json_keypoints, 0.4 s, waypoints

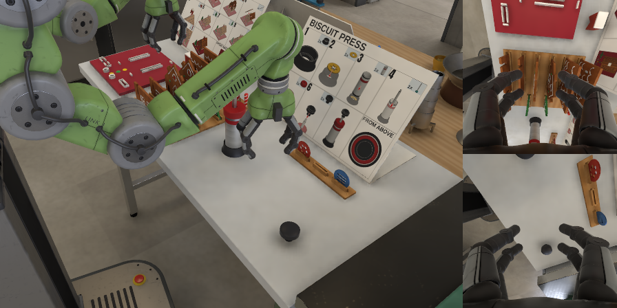R 466 -159 164, 0 1 -100, 98 -21 0, 63, tips 18 -39 147, 18 39 146, -18 39 146, -18 -39 146. L 397 383 185, 0 0 -100, 97 26 0, 57, tips 19 37 147, 18 -36 146, -18 -36 147, -18 37 146. Base. Camera 116 -767 735, 30 70 -65, 92 -40 0
{"right": {"points": [465.7, -159.5, 284.1, 425.3, -149.9, 164.2, 505.9, -167.5, 164.0], "thumb": [18.4, -39.4, 146.5], "index": [18.4, 39.1, 146.4], "middle": [-18.4, 39.3, 146.1], "ring": [-18.4, -39.4, 146.4]}, "left": {"points": [396.2, 383.3, 304.8, 433.9, 393.0, 184.9, 359.4, 372.8, 184.7], "thumb": [18.8, 36.8, 146.9], "index": [18.4, -36.3, 146.4], "middle": [-18.4, -36.5, 146.9], "ring": [-18.4, 37.0, 146.5]}, "base": [0.0, 0.0, 0.000]}

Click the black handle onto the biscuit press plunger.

{"right": {"points": [462.8, -287.6, 201.2, 427.9, -265.8, 81.1, 497.9, -309.9, 81.2], "thumb": [19.0, -40.1, 146.4], "index": [18.4, 39.1, 146.3], "middle": [-18.4, 40.4, 146.3], "ring": [-18.4, -40.0, 145.7]}, "left": {"points": [396.5, 382.7, 304.6, 434.0, 392.5, 184.7, 359.7, 372.4, 184.5], "thumb": [18.4, 37.0, 146.2], "index": [18.4, -36.6, 146.1], "middle": [-18.4, -36.4, 147.0], "ring": [-18.4, 37.0, 146.7]}, "base": [0.0, 0.1, 0.000]}
